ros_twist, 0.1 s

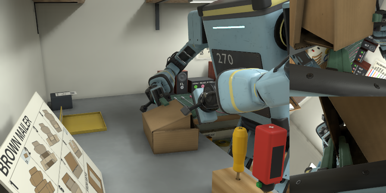R 303 -151 932, 16 99 -1, -33 5 -94, 6. L 270 -2 929, -8 -82 -57, -5 -57 82, 0. Base. Camera 753 798 1230, -34 -91 -24, -93 36 -3

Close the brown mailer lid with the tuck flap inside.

right_twist: {linear: {x: 0.000, y: 0.000, z: 0.000}, angular: {x: 0.00, y: 0.00, z: 0.00}}
right_gripper: {position: 0.005}
left_twist: {linear: {x: -0.018, y: -0.002, z: 0.027}, angular: {x: 0.01, y: 0.02, z: -0.10}}
left_gripper: {position: 0.000}
cmd_vel: {linear: {x: 0.000, y: 0.000}, angular: {z: 0.00}}
